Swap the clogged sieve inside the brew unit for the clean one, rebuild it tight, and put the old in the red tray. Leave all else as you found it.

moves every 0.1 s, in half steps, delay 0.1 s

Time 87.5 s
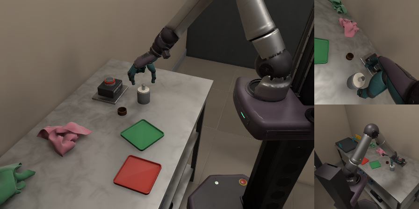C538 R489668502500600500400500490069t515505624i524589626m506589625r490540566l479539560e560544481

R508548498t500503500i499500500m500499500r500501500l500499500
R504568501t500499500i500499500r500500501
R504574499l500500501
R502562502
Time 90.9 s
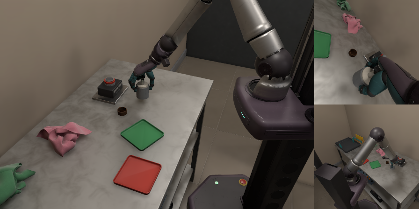C538 R485671503500600500402500482053t515513625i523580625m506581625r490541557l478541551e557548485

R410430530500478500500
R401444534500480500500
R395454537500482500500
R393460535500482500500e435556499
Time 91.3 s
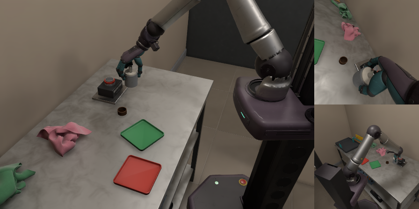C538 R468661508500600500405500470053t515513625i524581626m506581625r490542556l478542551e549552481

R393466535500484500500
R408480530500484500500
R433500523500484502500
R462514514500488502500
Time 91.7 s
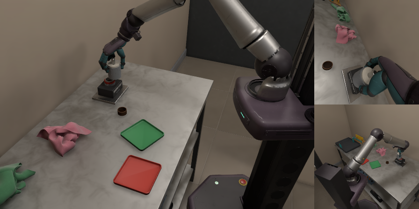C538 R452657514501600500408501461053t515513625i524580626m506581625r490542556l478542551e538563483

R485516505
R496510501
hold
R502500500
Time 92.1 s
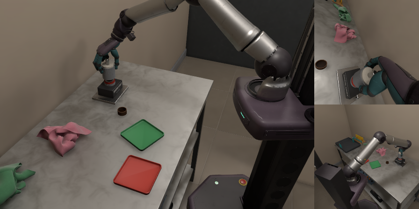C538 R450660515500600500409500458053t515513625i524580626m506581625r490542556l478542551e537567484

hold
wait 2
Rt502515498r500501500
hold
hold
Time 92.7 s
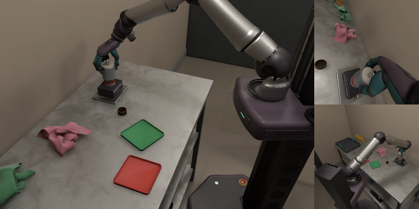C538 R450660515500600500409500458053t515513625i524581626m506581625r490543556l478542551e537567484

hold
R502498498
R504502497502500500500
R504504497
R504508499
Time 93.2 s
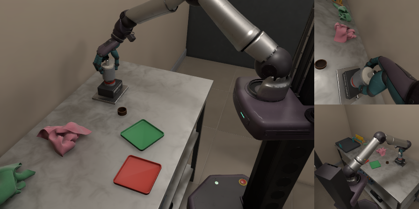C538 R450661515500600501409501458053t516513625i524581626m506581625r490543556l478542551e537567484

R502508500
R502510500
R502510500
R502510500
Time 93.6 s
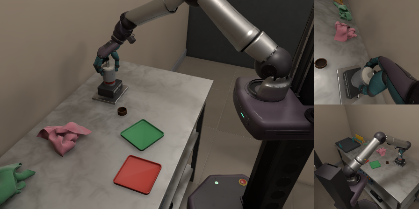C538 R450663515500600501409501458053t516513625i524581626m506581625r490543556l478542551e536568485

R502510500
R502510498
R504510497
R504510497
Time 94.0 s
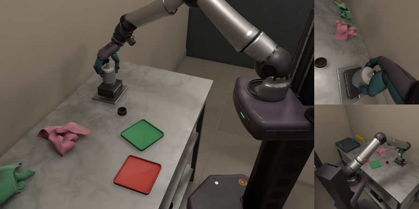C538 R450665515500600501409501458053t516513625i524581626m506581625r490543556l478542551e536569485

R504508499
R502504500
hold
hold
R502498498500506500500t501518497i499491499m500491498
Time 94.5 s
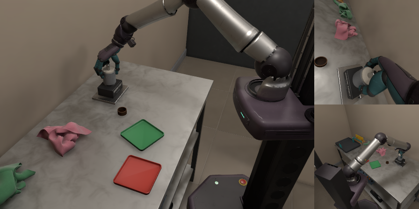C538 R450666515500600501409500458053t515513625i524581626m506581625r490543556l478542551e536569486

R502498498500512500500t501520497i499490499m500489498
R502498498502524500500t501521497
R502498500502534500500
R502498498500552500500
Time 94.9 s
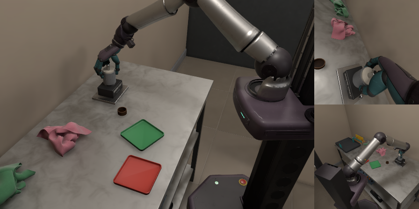C538 R450666515501600501404501473052t515513624i524580626m507581625r490543556l478542551e536567483

R502498498500568500500
R502500498500592500500
R504502499502608498500e458484368
R504502499502612500500
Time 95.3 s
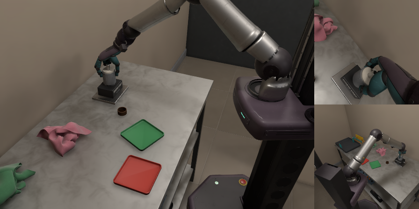C538 R450666515501600500402501518052t514514624i524580625m507581625r490543556l478542551e534562471

R504502499502608500500
R504500501502604500500
R504500501502602500500e432628312
R502498500502602500500
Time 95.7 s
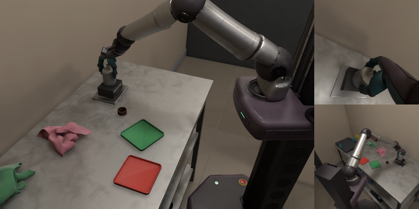C538 R450666515501600499431501573052t516514625i524581625m507581625r490543556l478542551e523573440

R502498500502606500500
R502498500502614498500
R502500500502620498500
R504500499502624498500
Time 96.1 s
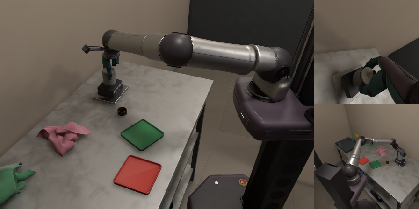C538 R449666515500600499499501600052t515514625i524581626m507581625r490543556l478542551e516597426

R504500499502618500500
R504500501500608500500
R504500501500594500500
R504500499500576500500
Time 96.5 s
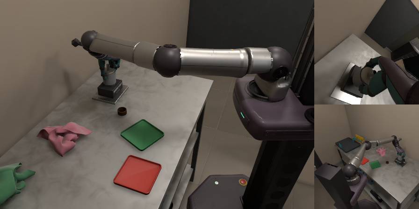C538 R449667515499600500558500582052t515514625i524581626m507581625r490543556l478542551e512608442

R506498499500554498500
R506498499498530500500t503520497i498489499
hold
R506498499498504500500
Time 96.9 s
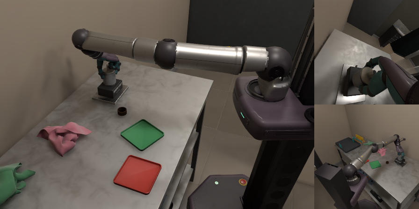C538 R449666515500600500572500570052t517513625i524580626m507580625r490543556l478542551e513611457

hold
Rt500521497
hold
R504500499t499518497i499491499m500491498
Rt500508499i500496499m500496499
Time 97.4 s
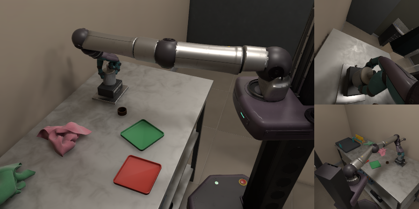C538 R449667515500600500572500570052t517513625i524580626m507580625r490543556l478542551e513611459

R504500499500498500500t500499500i500501500m500501500
R504500497500496500500t500497500i500503500m500503500
R504498497502492500500t500496500i500505500m500505500
R502498498502474500500t499494500i500507500m500507500r500499502l500499503
